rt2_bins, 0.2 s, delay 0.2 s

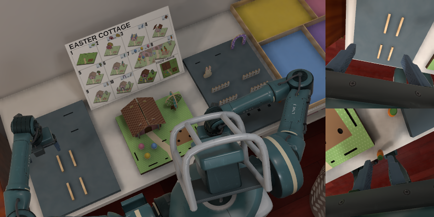R 297 -143 71, 0 0 -100, -26 -97 0, 31. L 451 419 216, 0 0 -100, 1 -100 0, 90. Base. Camera -272 242 1614, 45 -16 -88, -41 -91 -4

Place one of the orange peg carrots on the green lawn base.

0 128 127 118 128 128 128 184 128 128 128 128 128 128 47 128 128 128
